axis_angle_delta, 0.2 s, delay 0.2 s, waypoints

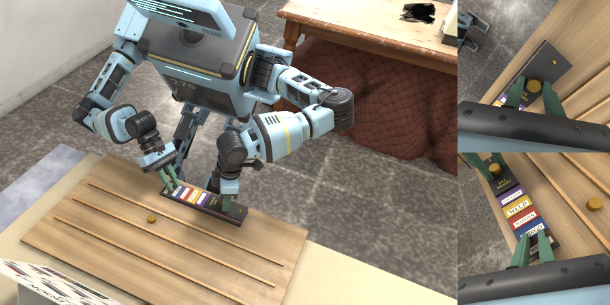R 501 110 790, 23 64 -73, 94 -35 -1, 16. L 506 287 810, 0 0 -100, 89 45 0, 33. Camera 1271 534 1723, -71 -23 -67, -38 92 8

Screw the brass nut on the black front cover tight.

right position: 0.0 0.0 -0.7; rotation: -0.93 0.36 -0.01 0.8; gripper: 1.6
left position: 0.1 0.0 -0.1; rotation: -0.03 0.04 1.00 0.1; gripper: 0.0
